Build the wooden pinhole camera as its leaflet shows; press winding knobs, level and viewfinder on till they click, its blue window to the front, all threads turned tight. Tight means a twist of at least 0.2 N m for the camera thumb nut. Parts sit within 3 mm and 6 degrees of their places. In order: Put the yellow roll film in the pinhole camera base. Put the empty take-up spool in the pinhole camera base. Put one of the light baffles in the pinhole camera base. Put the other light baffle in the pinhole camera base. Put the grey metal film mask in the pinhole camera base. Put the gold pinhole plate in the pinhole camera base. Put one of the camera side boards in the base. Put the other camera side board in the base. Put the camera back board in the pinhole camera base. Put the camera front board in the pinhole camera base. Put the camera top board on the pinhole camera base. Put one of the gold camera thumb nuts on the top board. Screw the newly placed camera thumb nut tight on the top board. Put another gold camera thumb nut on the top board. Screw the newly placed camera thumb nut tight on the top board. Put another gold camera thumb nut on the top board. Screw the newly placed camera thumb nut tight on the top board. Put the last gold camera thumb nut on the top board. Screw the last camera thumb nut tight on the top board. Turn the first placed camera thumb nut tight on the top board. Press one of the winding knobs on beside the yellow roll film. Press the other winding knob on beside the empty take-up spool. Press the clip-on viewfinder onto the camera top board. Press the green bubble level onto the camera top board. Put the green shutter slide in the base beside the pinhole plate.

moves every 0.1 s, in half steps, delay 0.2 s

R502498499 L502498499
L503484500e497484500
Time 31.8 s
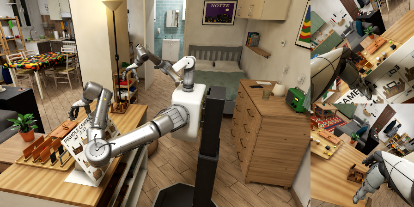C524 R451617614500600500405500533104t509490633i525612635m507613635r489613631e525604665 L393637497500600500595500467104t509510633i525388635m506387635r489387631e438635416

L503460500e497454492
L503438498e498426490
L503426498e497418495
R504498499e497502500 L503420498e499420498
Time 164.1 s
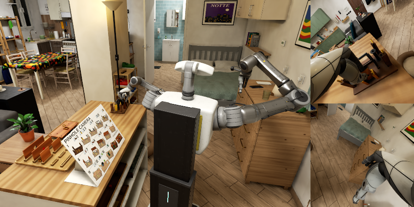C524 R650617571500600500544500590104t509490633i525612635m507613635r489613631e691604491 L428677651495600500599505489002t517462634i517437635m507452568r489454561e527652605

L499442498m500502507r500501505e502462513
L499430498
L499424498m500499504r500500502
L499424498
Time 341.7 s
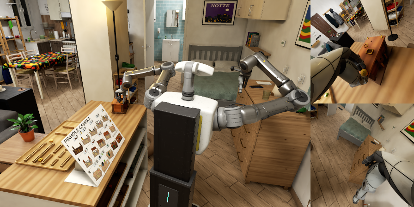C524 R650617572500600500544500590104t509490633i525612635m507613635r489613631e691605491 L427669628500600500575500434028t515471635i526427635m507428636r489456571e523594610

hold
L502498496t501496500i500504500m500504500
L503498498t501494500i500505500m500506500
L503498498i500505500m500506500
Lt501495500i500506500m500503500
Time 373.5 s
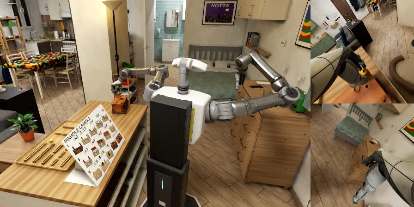C524 R651617587500600500549500587104t509490633i525612635m507613635r489613631e688604505 L409668674501600502598500479028t515471634i526428636m507427636r489456571e514609639

L497500500497400500500
L498504497499398498500e416520512
L497500500499398498500
L499498498499406498500
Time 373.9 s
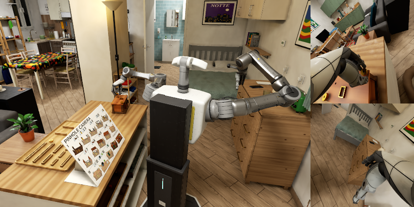C524 R651617587500600500549500587104t509490633i525612635m507613635r489613631e688604504 L410668675500600501589500546028t515471634i526428636m507427636r489456571e507625641

L498494497499442498500
hold
L502496496
L503496498500500497500
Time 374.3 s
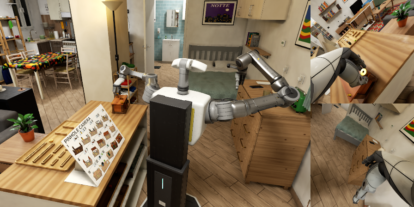C524 R650617587500600500549500587104t509490633i525612635m507613635r489613631e688605505 L409669675498600501547500588028t515471634i526428636m507427636r489456571e489624642

hold
hold
hold
Lt500499500i500502500m500501500
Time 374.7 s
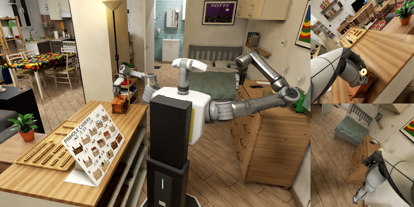C524 R651617587500600500549500587104t509490633i525612635m507613635r489613631e688605505 L409668675500600501545500589028t515471634i526428636m507427636r489456571e488624642

L500496497500502500500t501496500i500505500m500504500
L500498497500504500500t501495500i500506500m500508500
L500498497500510500500t501495500i500506500m500506500
L500498497499514498500t500499500m500501500e513496501
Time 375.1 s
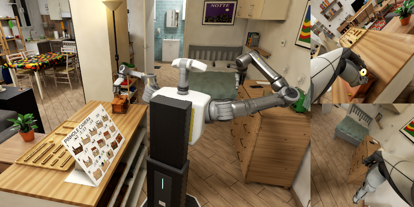C524 R651617587500600500549500587104t509490633i525612635m507613635r489613631e688605505 L409668675500600501546499589025t515470634i526430636m507429636r489456571e488624642

L502498499500526500500t500494498i499503498m499502498
L502498499500540500500t501489497i499505498m499504498r500500497
L502498499500564500500t501486496i498506498m500506497
L502498496501584502500t501488497r500500497e584506495
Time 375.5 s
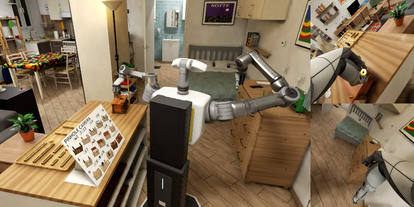C524 R650617587500600500549500587104t509490633i525612635m507613635r489613631e688605505 L409668675501600500555499583019t516468635i526434636m507432636r489456571e491623642

L502496496501596502500t501488497i499507498m500507498r500500497
L502496496500598503500t501488497r500500497e574474490
Re501506502 L501498494500598503500t500488497r500500497
L501498494502596503500t500488496r500499497e536420492
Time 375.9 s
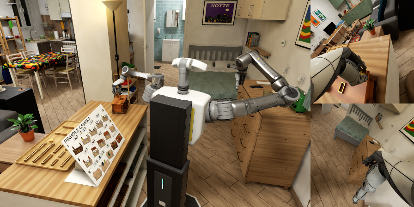C524 R651617587500600500549500587104t509490633i525612635m507613635r489613631e688604505 L409669675502600500590498543017t516466634i526433636m507432635r489456567e506624641

L499496496502590503500t500488496r500499497
L499496496501584502500t500487496r500499497
L498498494501580502500t500488496
L498496494500578500500t500488496r500499499
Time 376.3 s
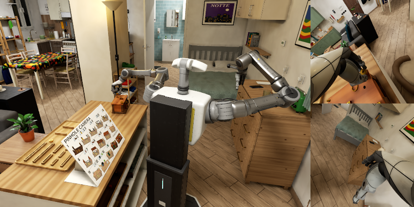C524 R651617587500600500549500587104t509490633i525612635m507613635r489613631e688605505 L409669675501600500598499478017t516466634i526434636m507433636r489456563e513608639

L498496494500580500500t500488497r499498499
L497496495502586499500t500488497e398412476
L497496495502592499500t500488497
L497496495502596499500t500488497e390460479
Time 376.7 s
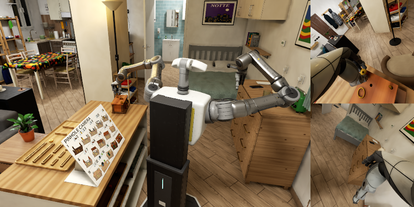C524 R651617587500600500549500587104t509490633i525612635m507613635r489613631e688605505 L409669675500600499571500429017t516466634i526434636m507433636r489454561e500586636

L498496497502596499500t500488497
L498498497500598497500t500488497e397500482
L498498497500598497500t500488496
L498496497500598497500t500488496
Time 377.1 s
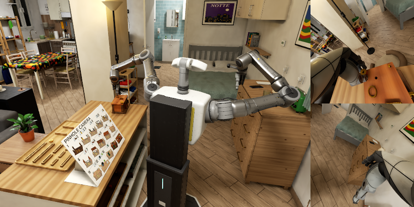C524 R651617587500600500549500587104t509490633i525612635m507613635r489613631e688604505 L409669674499600499513500401017t516466634i526434636m507433636r488453560e480576632

L498496497500598497500t500488496m500506497
L496496498500592497500t500488496
L497496495500558497500t500487496
L499496496502524499500t500487497
